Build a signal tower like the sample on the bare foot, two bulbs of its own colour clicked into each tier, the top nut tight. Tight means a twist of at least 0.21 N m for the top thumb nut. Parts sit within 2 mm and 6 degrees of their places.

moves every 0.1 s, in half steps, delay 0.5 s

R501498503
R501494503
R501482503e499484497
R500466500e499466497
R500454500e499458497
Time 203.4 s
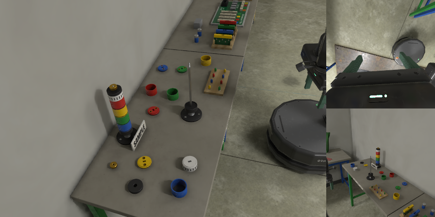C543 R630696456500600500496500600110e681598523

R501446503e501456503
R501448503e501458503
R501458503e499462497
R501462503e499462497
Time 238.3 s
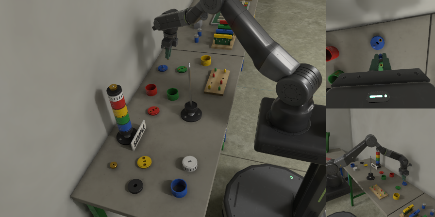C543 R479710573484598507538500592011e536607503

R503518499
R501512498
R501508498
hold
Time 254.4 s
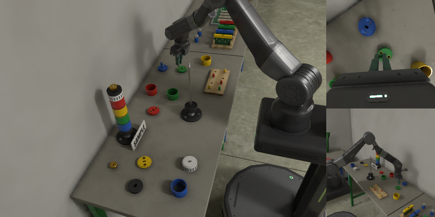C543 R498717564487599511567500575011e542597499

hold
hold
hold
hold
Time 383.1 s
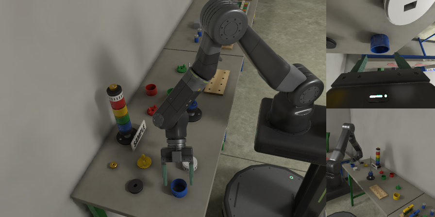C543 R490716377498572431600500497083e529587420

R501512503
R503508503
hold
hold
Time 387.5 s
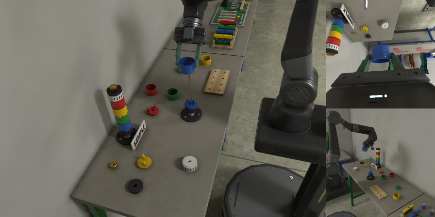C543 R506642457479572433595500470057e587557448

R502526505
R503524499
R503532499
R500542500
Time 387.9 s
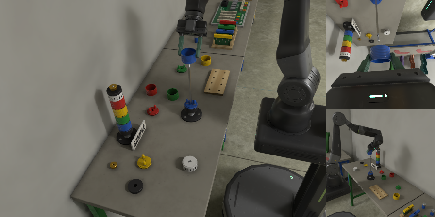C543 R508647474478571433595500469057e580559456

R500552500
R502558501
R504560502
R503560499
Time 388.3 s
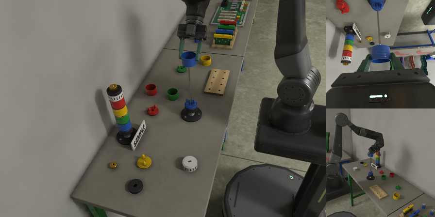C543 R508653475478571433595500469057e577560459

R501558498
R501558498
R503558499
R503560497
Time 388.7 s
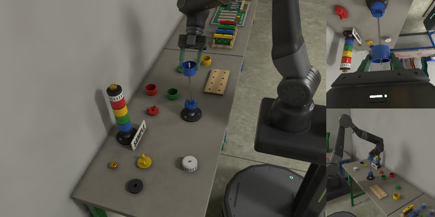C543 R508666476478571433595500469057e571563463

R503558497
R503556497
R503558499
R503560499
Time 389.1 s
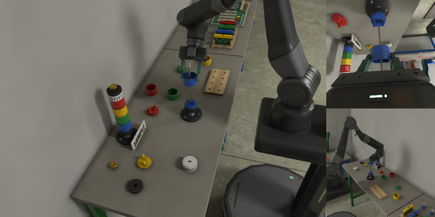C543 R508679476478571433595500469057e563567469

R503554499
R503546499
R503534499
R500520500
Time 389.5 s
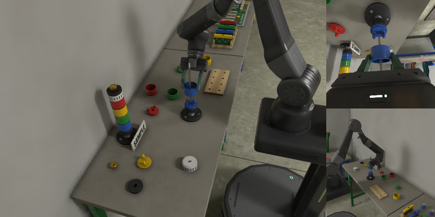C543 R508693475478571433595500469057e556573475

R500508500
hold
hold
hold
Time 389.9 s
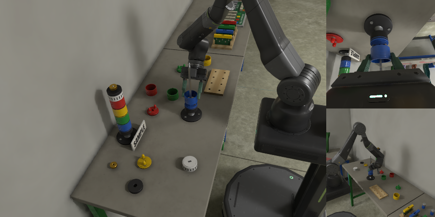C543 R508703475478571433595500469057e549579479

hold
R502498496
R502500494
R502500496
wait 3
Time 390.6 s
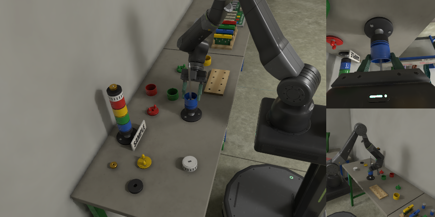C543 R508705476478571433595500469057e549579480

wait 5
R501500498
hold
R501504498
R501506498
hold
R501500498
hold
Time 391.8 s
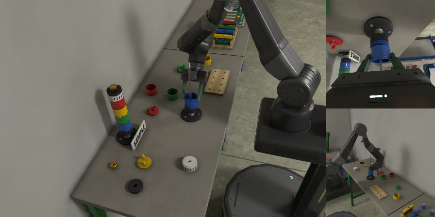C543 R508705475478571433595500469057e548579480

hold
hold
hold
hold
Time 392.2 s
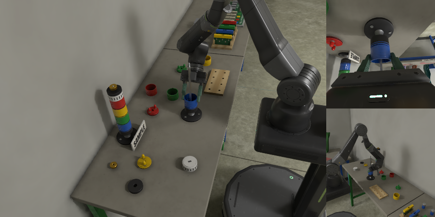C543 R508706475478571433595500469057e548580480

hold
hold
R501500498
hold
R501502498
hold
R500502500
hold
R503502499
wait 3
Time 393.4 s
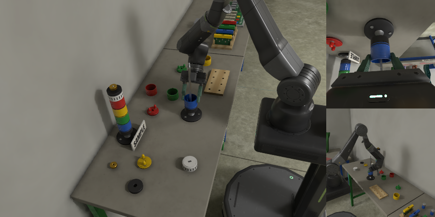C543 R508706475478571433595500469057e547581481

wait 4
R501502498500502500514
R501500498500502500517
R501500498500500500500
hold
hold
hold
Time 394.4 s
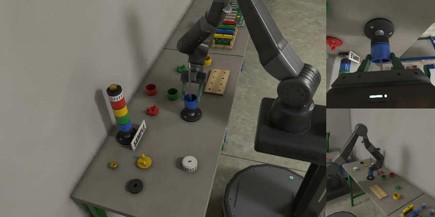C543 R508707475478571434595500469057e547581481

R505496504
R505494513
R509492524500500500504
R512492532
R513492534
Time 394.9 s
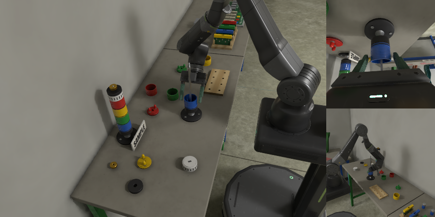C543 R508707475478571433595500469074e547581481

R513492534
R511494524
R509496515
R504496506
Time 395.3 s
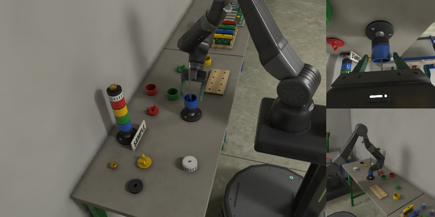C543 R509706479478571433595500469074e549581483

hold
R501498498500500500503
hold
hold
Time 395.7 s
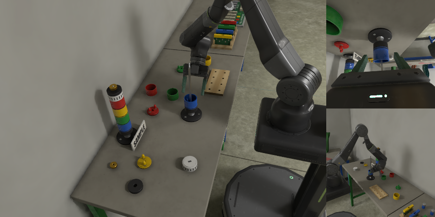C543 R511704486478571433595500469078e551581486

hold
R501500498500500500497
hold
hold
hold
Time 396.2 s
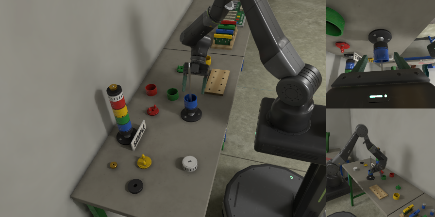C543 R512704486478571433595500469078e551581486

R503498497502500501506
hold
R501498498
hold
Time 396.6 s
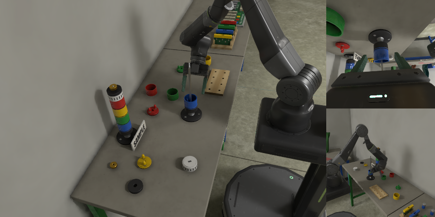C543 R511704486478571433595500469081e551581486

hold
R500500511500502500500
R497500527
R492500549500504500500
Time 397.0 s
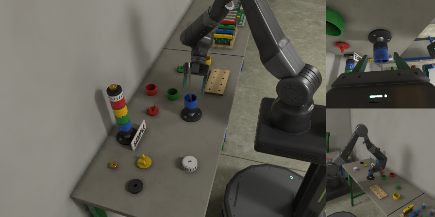C543 R512704486478571434595500469076e551581486

R488500569500506500500
R487500586500508500500
R485502594500508500500
R485506596501508498500
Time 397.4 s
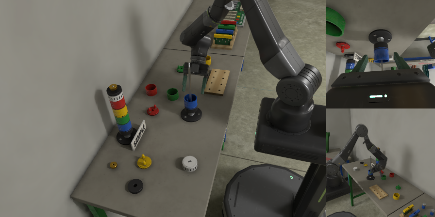C543 R511704488477571434595500468076e551582487

R482510597503510499500
R484510598502510501500
R486510598500508500500
R487516599500508500500
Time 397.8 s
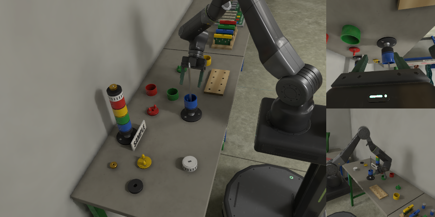C543 R508704505474571435593500463076e551588497

R488522597502508501500
R490526594502508501500
R490530587502508501500
R494534580502508501500
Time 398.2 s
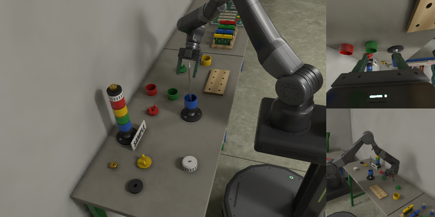C543 R504707527471572437590500457076e551598508

R495534567500506500500
R497526547499504502500
R499516528501504503500
R501506513502502501500
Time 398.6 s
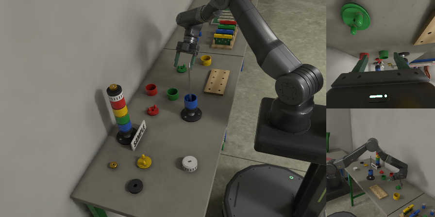C543 R502712549467572439588499452076e551613519

hold
hold
hold
hold
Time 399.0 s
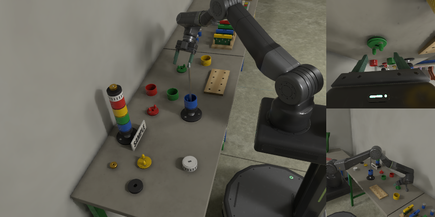C543 R501719563465572440586500449076e551624526

hold
R500496496
hold
hold
hold
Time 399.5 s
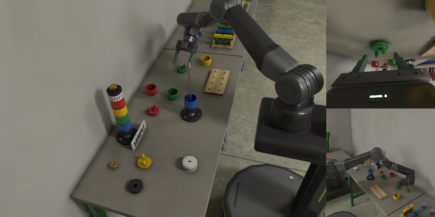C543 R501719564464572440586500449076e551625526

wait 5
R501500498500500500503
R501504498500500500497
R501508498
R499512497500500500495
R499514497500500500505
R501516498
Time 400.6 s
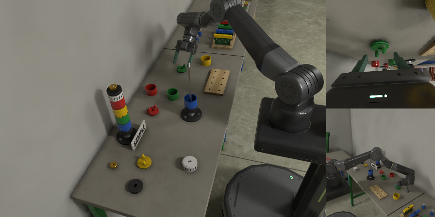C543 R500719564464572440586500449076e551625526

R501516498
R501514498502500501497
R501510498502500501507
R503506499
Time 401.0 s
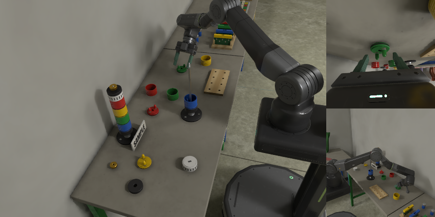C543 R500723564465572440586500449071e550627527

hold
hold
R501498498500500500482
hold
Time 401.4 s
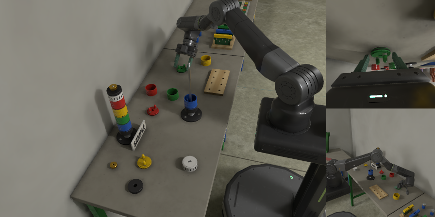C543 R500726564464572440586500449068e550629527

hold
hold
hold
hold
R502498496500500500490
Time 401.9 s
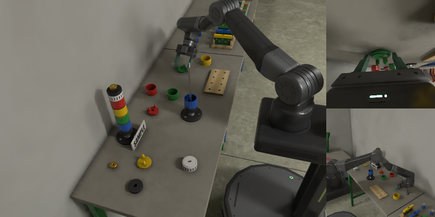C543 R500726564464572440586500449056e550630527

R502498496500500500490
R501498498500500500490
hold
hold
hold
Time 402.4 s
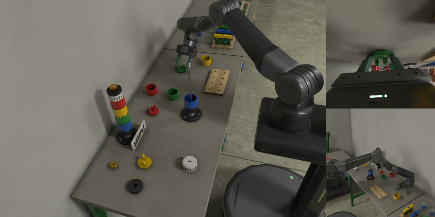C543 R500726564464572440586500449055e550630527

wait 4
R502484496
R502468496500502500500
R503446493
R506428487500504500500
R508416471500508500500
R513412455500510500500
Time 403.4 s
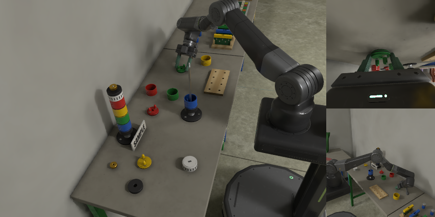C543 R500726564464572440586500449055e550629527

R516418439500512500500
R515428430500514500500
R515436426500514500500
R516440424500514500500
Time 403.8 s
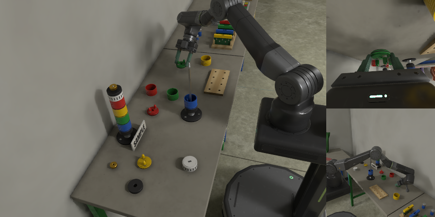C543 R501713562463572441584500446055e553616523

R516442422498514499500
R516444422498514499500
R517442425500514500500
R519440426500514500500
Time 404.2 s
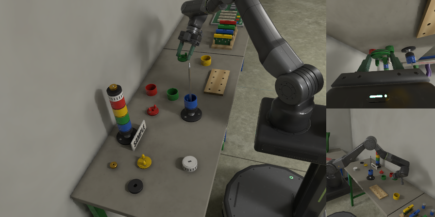C543 R504696549457572446578500438055e559594510

R525438428500516500500
R528436431500516500500
R534438432498514499500
R537440431498514499500
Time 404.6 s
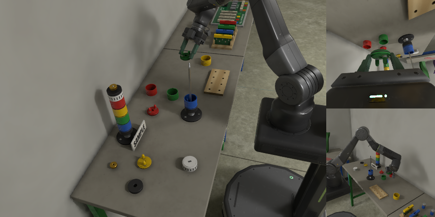C543 R507684532451572451571500429055e567578494

R534440427500516500500
R527440422500516500500
R519446417500514500500
R512454416500514500500
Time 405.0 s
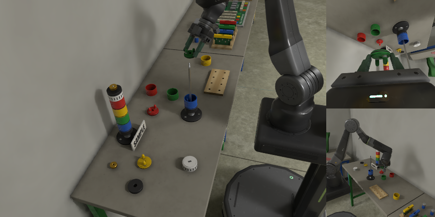C543 R514669515445572458560500420055e578565476

R500466419498512499500
R492476429498508499500
R488484447500506500500
R491492466
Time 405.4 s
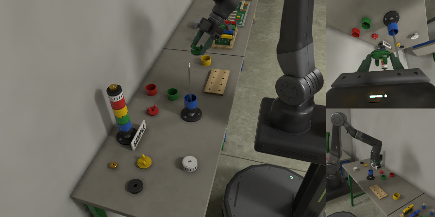C543 R520656498440572465550500413055e592557454

R496496485
hold
hold
hold
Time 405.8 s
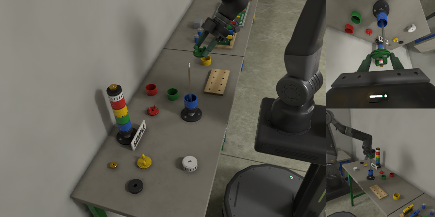C543 R519651484438572469544499410055e603555440

hold
hold
R500502500
hold
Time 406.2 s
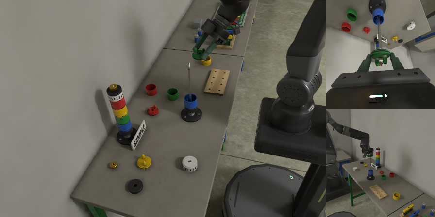C543 R518650481438572470543500410055e604555439

hold
R500500500
hold
hold
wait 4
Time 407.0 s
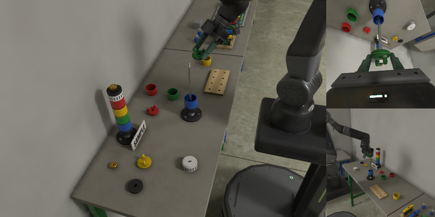C543 R518651481438572470543500410055e604555439

hold
R497500497
R492500494
R484502491
R478502486
R471502485
R471502485
R473502486
R478504486
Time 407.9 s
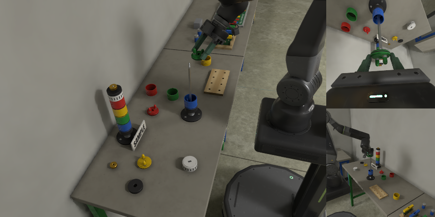C543 R516651480438572470543500410055e604555439

R485504489
R492502494
hold
hold
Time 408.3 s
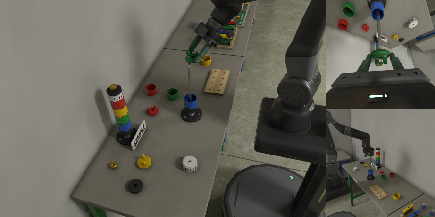C543 R510652477438572470543499410055e602555441

hold
hold
hold
hold
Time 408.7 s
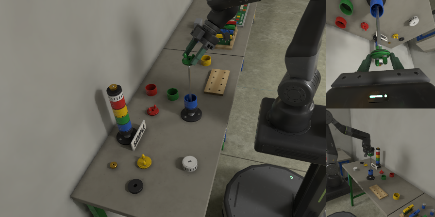C543 R507652476438572470543500410055e601555441

hold
hold
R500502500
hold
R500504500
R500504500
R498504499
R499504497
R501504498
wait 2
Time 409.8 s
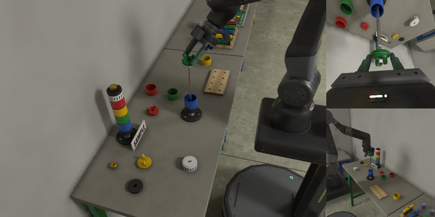C543 R507653476438572470543500410055e600555442

hold
R500502500
R500504500
R500506500
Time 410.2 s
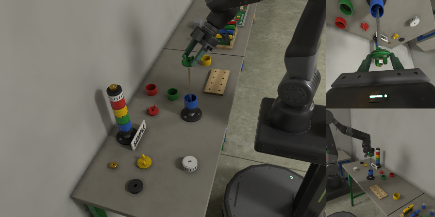C543 R507654476438572470543500410055e599555442

R502510501
R503512499
R501512498
R500508500
R500504500
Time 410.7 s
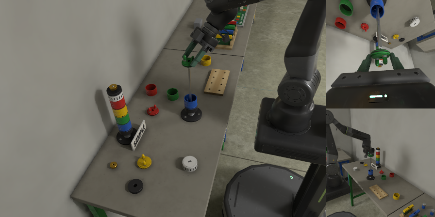C543 R507655476438572470543500410055e599555443

R500502500
hold
hold
hold
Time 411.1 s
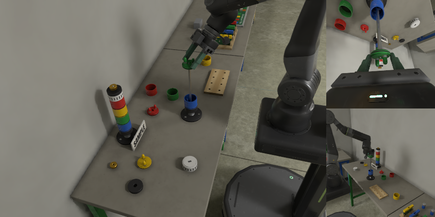C543 R507658476438572470543499410055e597556444

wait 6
R503500499
hold
R501500498
R501502498
R501504498
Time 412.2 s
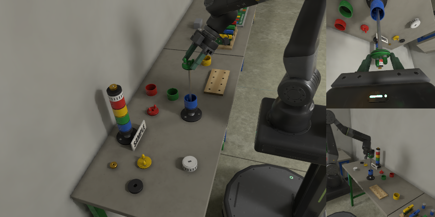C543 R507658476438572470543500410055e597556444

R500504500
R500504500
R500504500
hold
